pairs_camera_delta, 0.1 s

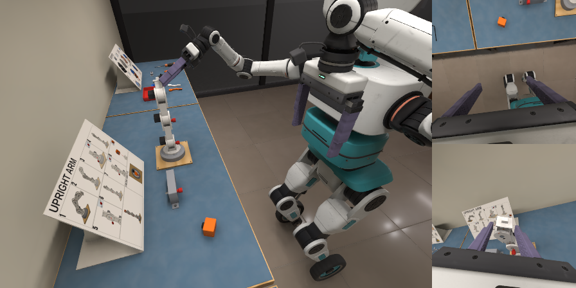R -203 -242 810, -70 71 -6, -20 -11 97, 60. L 244 -23 524, 3 79 62, -29 -58 76, 128. Base. Camera 654, -3 -79 -62

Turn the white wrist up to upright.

R: position x=-9 y=+1 z=-1 rotation rx=-0.2 ry=-0.3 rz=+0.4 | L: position x=+0 y=+0 z=+0 | base forward=+0 left=+0 turn_left=+0.0
